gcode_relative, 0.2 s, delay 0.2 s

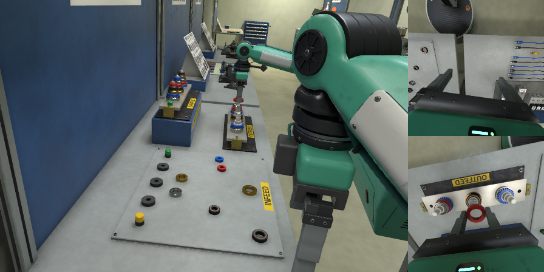R 514 -616 156, -1 1 -100, -16 99 1, 44. L 319 387 293, 0 -1 -100, 0 100 -1, 110. Camera 380 703 537, 19 -90 -40, -97 -24 7

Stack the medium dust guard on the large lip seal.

T1 G91 G1 X0.0 Y-0.9 Z-2.9 A0.0 B0.0 C0.0 S34.6
